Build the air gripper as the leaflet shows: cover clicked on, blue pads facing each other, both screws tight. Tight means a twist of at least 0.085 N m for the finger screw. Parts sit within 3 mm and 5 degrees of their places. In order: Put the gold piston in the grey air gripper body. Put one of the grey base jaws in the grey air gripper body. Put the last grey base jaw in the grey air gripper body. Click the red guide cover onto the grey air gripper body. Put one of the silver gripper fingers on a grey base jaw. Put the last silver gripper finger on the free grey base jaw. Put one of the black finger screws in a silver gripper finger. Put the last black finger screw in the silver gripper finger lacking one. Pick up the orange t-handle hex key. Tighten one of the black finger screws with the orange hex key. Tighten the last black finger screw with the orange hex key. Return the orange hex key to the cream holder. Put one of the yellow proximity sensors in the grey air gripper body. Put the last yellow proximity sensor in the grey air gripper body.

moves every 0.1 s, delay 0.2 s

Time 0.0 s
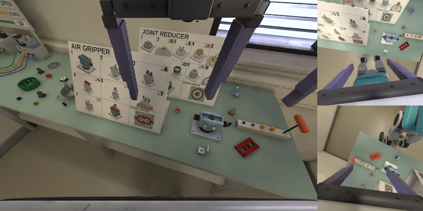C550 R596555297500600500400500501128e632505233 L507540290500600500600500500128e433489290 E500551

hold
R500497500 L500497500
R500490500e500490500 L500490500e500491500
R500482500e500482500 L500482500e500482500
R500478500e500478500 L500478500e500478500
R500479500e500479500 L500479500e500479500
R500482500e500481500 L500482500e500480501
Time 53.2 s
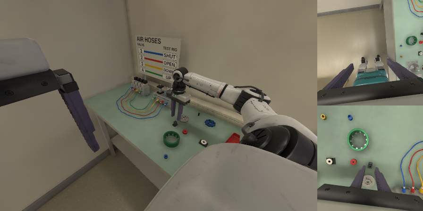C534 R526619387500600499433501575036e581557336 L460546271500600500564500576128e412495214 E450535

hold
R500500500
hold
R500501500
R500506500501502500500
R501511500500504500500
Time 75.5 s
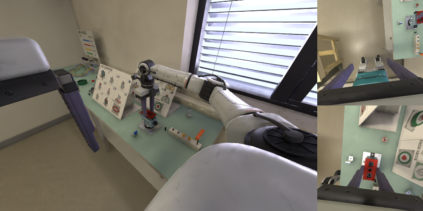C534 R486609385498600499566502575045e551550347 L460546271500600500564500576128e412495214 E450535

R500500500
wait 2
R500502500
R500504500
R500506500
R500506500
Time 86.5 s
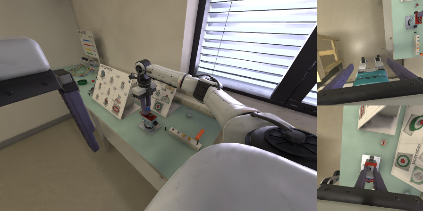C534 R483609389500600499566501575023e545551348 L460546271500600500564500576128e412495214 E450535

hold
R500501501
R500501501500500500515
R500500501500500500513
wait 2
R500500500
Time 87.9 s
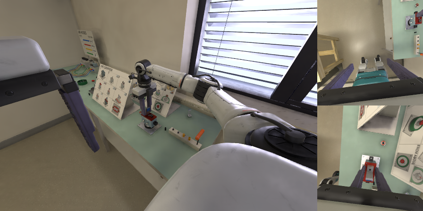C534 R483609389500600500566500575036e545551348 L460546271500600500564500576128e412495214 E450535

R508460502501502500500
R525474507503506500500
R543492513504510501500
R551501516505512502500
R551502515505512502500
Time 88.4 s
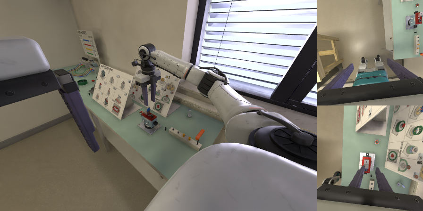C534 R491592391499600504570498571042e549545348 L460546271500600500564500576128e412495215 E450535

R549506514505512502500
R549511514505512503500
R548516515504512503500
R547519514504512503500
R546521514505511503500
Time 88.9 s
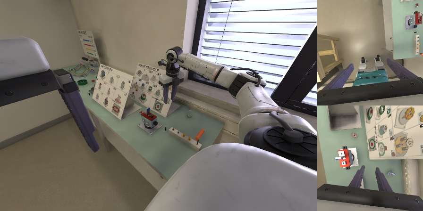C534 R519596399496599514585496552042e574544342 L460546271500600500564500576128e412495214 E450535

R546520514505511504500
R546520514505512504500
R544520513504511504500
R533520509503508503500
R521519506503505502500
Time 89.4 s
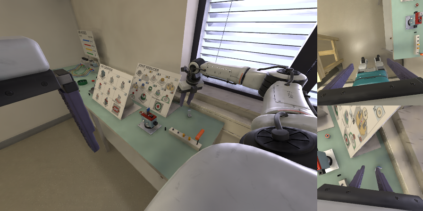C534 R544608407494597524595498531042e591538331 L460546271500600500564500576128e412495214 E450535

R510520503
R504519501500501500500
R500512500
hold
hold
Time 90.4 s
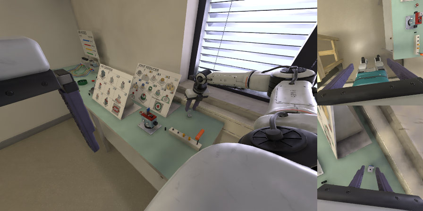C534 R553620410494596527598500521042e595536329 L460546271500600500564500576128e412495214 E450535

R500518500
R500518500
R500516500
R500514499
R500508500
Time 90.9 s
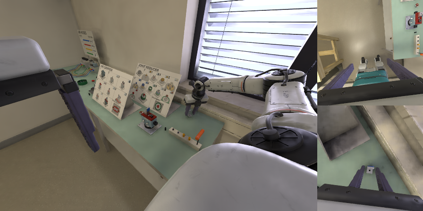C534 R554630410496596527599499517042e592538331 L460546271500600500564500576128e412495214 E450535

hold
hold
R499500500500500501474
hold
R501500500
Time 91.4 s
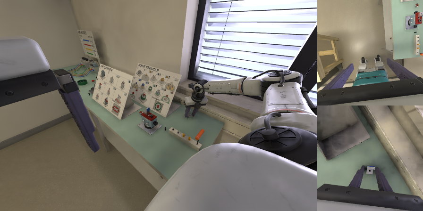C534 R554633410496596527599500517042e592539331 L460546271500600500564500576128e412495214 E450535

hold
hold
hold
R500498500
R500491500
R500483500501500500490
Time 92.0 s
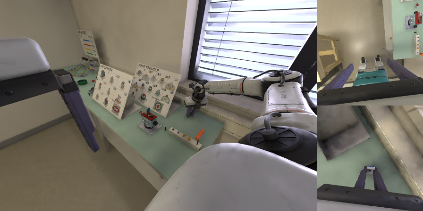C534 R554633410495596527599500517023e592539331 L460546271500600500564500576128e412495214 E450535

R500477500
R499473500
R500471500
R500473500499500500500
R500477500
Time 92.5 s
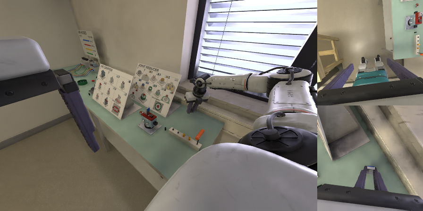C534 R554623410495596528599500517022e594536329 L460546271500600500564500576128e412495214 E450535

R500483500
R500491500
R500498500
hold
hold
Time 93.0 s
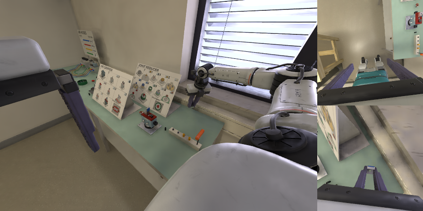C534 R554612410495596527599500517022e596534328 L460546271500600500564500576128e412495214 E450535

R494492498500498500500
R486485496500496500500
R474483492499492500500
R461484488499489501500
R455484486499487502500
R454484485499486502500
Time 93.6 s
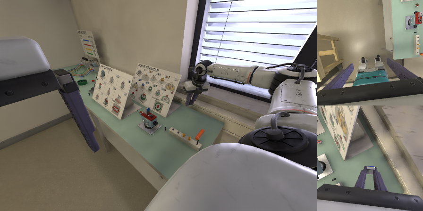C534 R548607408493596526597501524022e595535328 L460546271500600500564500576128e412495214 E450535

R454484485500486502500
R454483485500486503500
R454484484500486503500
R455486482500486502500e484506512
R455489479501486502500e485504510
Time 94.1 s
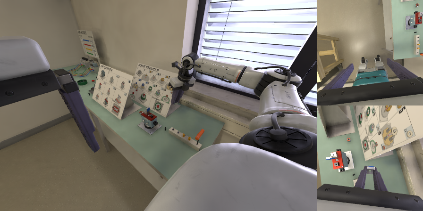C534 R522598400483596523588504548022e589539333 L460546271500600500564500576128e412495214 E450535

R456492477501486503500e487504509
R459495476501487503500e488503508
R464499478501489503500
R475507484501492502500
R486515491501495502500
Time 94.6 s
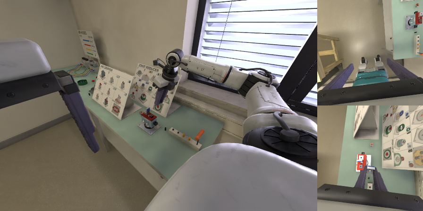C534 R498592388473595519572506570022e580542339 L459546271500600500564500576128e412495214 E450535

R494520496500498501500
R498522499
R500521500
R500518500
R500510500
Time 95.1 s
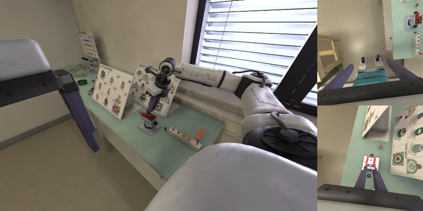C534 R490600383470594517565507575022e578544340 L460546271500600500565500576128e412495214 E450535

hold
R501500500
hold
R500500500
hold
R500501500
R500503500
R500505500
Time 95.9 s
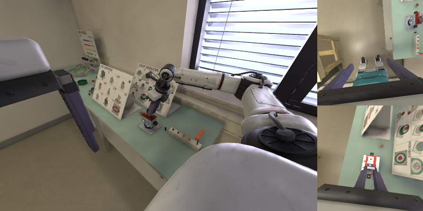C534 R490605383470594517565507575022e578545340 L460546271500600500564500576128e412495214 E450535

R500505500
R500503501
R498501501
R497502501
R496502501
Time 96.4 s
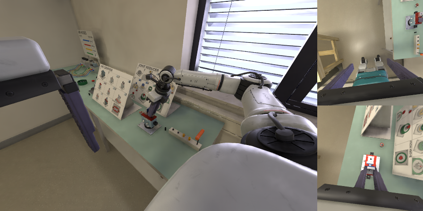C534 R490607383470594518565507575022e578545340 L460546271500600500564500576128e412495214 E450535

R496502501
R496502499
R496502498
R496502498
R497503498501499499500
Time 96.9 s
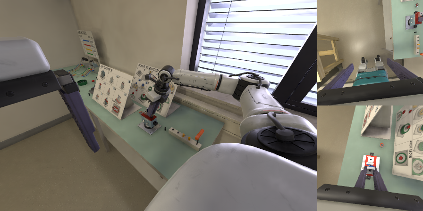C534 R489607384471594517566507575022e577545340 L459546271500600500564500576128e412495215 E450535

R499504500501499494500
R499504500500500493500
hold
hold
hold
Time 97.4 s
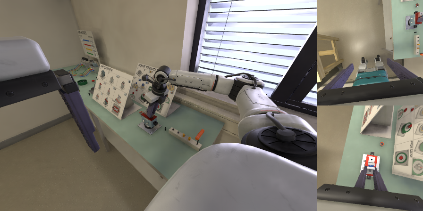C534 R489608383477596518566501575022e574547342 L460546271500600500564500576128e412495214 E450535

R500501501500500499500
R501502501
R501501501500500499500
hold
hold
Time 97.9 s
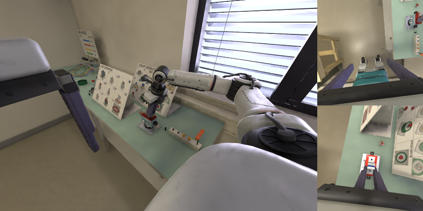C534 R489609383479596518566501575022e573547342 L460546271500600500564500576128e412495214 E450535

hold
R500501500500500500514
R500501500500500500513
hold
hold
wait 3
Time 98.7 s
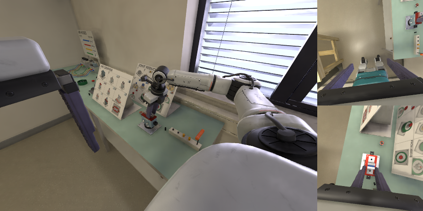C534 R489609383479596518566500575035e573547342 L460546271500600500564500576128e412495214 E450535

hold
R500490500
R500480500
R500473500
R500470500
R500473500
R500481500
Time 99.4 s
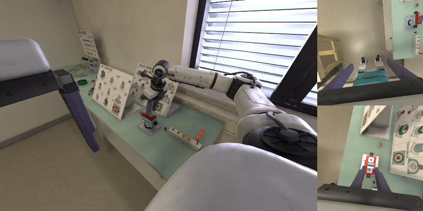C534 R489602383479596518566500575035e573546342 L460546271500600500564500576128e412495214 E450535

R500490500
R502497499500499499500
R511500496499497497500
R523502492498494495489
R535509487497491493500
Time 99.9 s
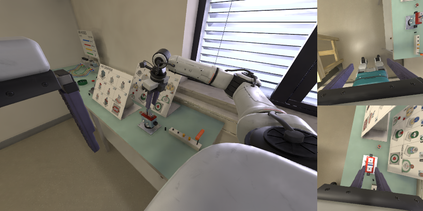C534 R490593383479596518565500576035e572544343 L460546271500600500564500576128e412495214 E450535

R542517484495489491500
R542527485494488490500
R537534486494488491500
R531534488494489492500
R526531490495491494500
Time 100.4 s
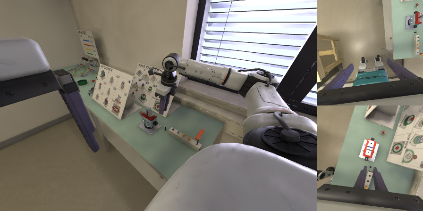C534 R508600376491599509551497586024e582542338 L460546271500600500564500576128e412495214 E450535

R517527494497495496500
R508524497498498498500
R502522499499499499500
R500519500
R500511500
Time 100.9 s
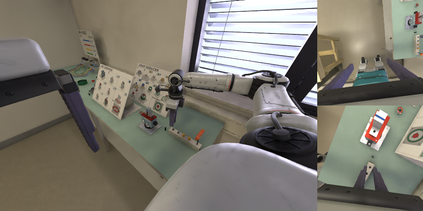C534 R520617372500600500538500592024e586542335 L460546271500600500564500576128e412495214 E450535

hold
hold
hold
R500504500
R501509500
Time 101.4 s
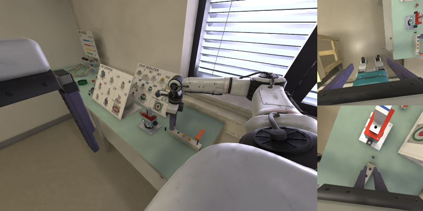C534 R520622371500600500538500592024e585543336 L460546271500600500564500576128e412495214 E450535

R501511500
R501509500
R500505500
hold
hold
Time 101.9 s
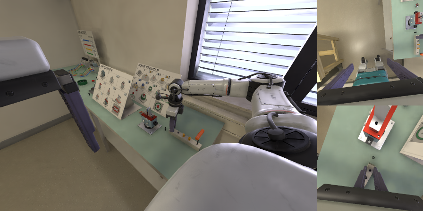C534 R521626371500600500538500592024e585543336 L460546271500600500564500576128e412495214 E450535

R500500500500500500476
hold
hold
hold
hold
hold
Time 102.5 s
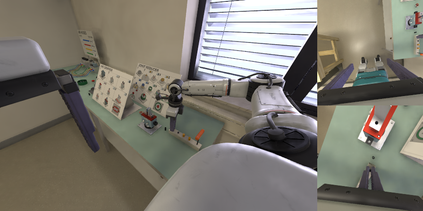C534 R521626371500600500538500592009e585543336 L460546271500600500564500576128e412495214 E450535

R500490500
R500479500
R500477500
R500480500500500500500
R500488500
hold
